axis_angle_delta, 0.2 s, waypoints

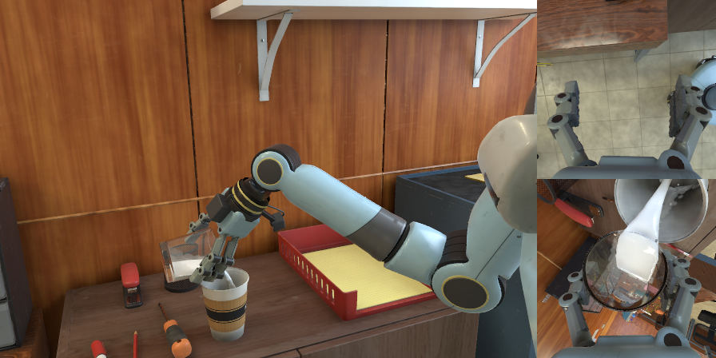R 582 -300 159, 66 11 -74, -65 58 -49, 77. L 579 280 141, 29 -32 -90, -78 -62 -4, 104. Camera 155 296 489, 41 -88 -25, -91 -42 -3

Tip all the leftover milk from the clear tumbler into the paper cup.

right position: -0.3 -0.3 0.4; rotation: 0.69 -0.72 0.00 6.5; gripper: 5.5
left position: 0.0 0.0 0.0; rotation: 0.29 -0.90 0.31 0.1
